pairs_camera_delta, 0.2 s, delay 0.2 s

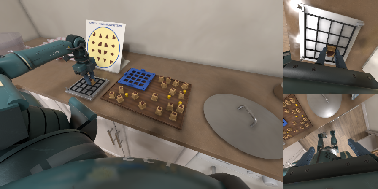R 288 -60 40, 0 72 70, 80 42 -43, 110. L -288 -79 640, 0 71 70, 36 -66 66, 27. Base. Head 37 44. Camera 1346, 0 -72 -70

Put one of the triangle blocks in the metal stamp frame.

R: position x=+0 y=+0 z=+0 | L: position x=+26 y=-13 z=-38 rotation rx=-0.4 ry=-2.6 rz=-2.6 grip=-2 | base forward=+0 left=+0 turn_left=+0.0
